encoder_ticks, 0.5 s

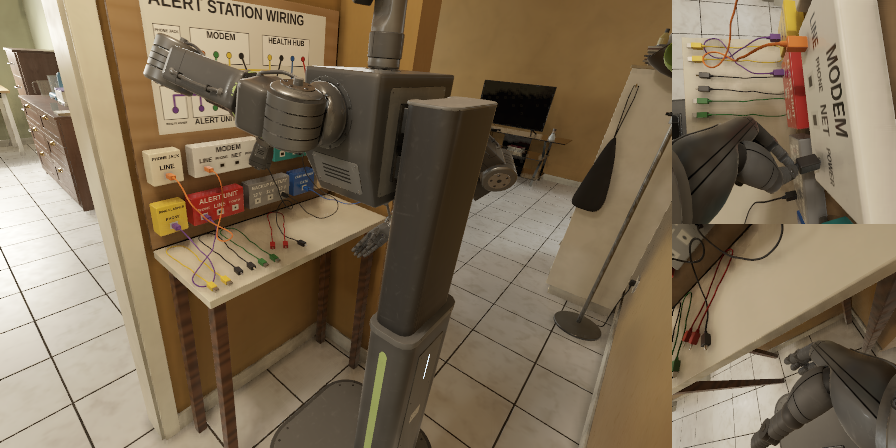R joints -50 43 0 109 97 -33 26, 209 -224 818, -3 95 -33, 70 -21 -68, 81, tips 13 -10 103, 18 89 104, 3 89 105, -11 90 102, -24 88 86. L joints 102 13 -115 106 65 -62 -132, 522 -50 1059, 66 -57 -49, 11 -58 81, 0, tips 15 -33 103, 14 -43 104, 5 -38 54, -8 -35 49, -18 -34 44. Torso joints 829. Base. Camera -367 602 1386, 58 -69 -44, -74 -67 7
1477,2533,2045,3289,3150,1673,2342,81,13,-10,103,18,89,104,3,89,105,-11,90,102,-24,88,86,3213,2195,734,3254,2785,1347,546,0,15,-33,103,14,-43,104,5,-38,54,-8,-35,49,-18,-34,44,829,0,0,2048

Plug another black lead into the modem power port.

1476,2532,2046,3289,3152,1672,2339,81,13,-10,103,18,89,104,3,89,105,-11,90,102,-24,88,86,3215,2196,735,3259,2785,1345,549,0,14,-43,99,16,-31,99,5,-38,53,-8,-36,48,-18,-35,43,829,0,0,2048
